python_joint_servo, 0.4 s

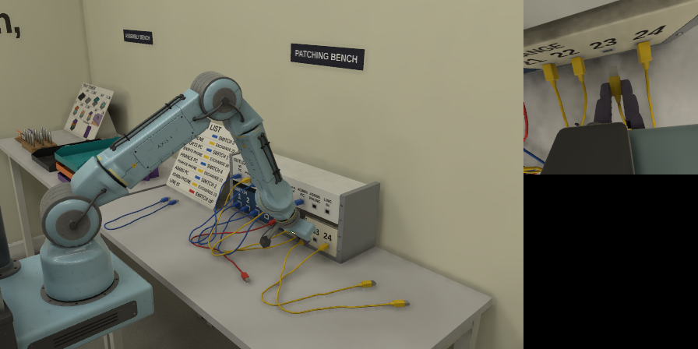R joints 16 51 4 106 -20 -12 13, 657 -115 812, 56 -1 -83, -1 -100 0, 14. Torso joints 513. Base. Camera -250 -969 1446, 62 71 -33, 75 -66 0
arm.servo_j([0.278, 0.884, 0.072, 1.851, -0.348, -0.216, 0.234])
arm.gripper.move(0.014)
torso.move(0.513)
base.move(0.000, 0.000, 0.000)

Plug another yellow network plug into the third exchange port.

arm.servo_j([0.266, 0.933, 0.074, 1.780, -0.349, -0.191, 0.230])
arm.gripper.move(0.008)
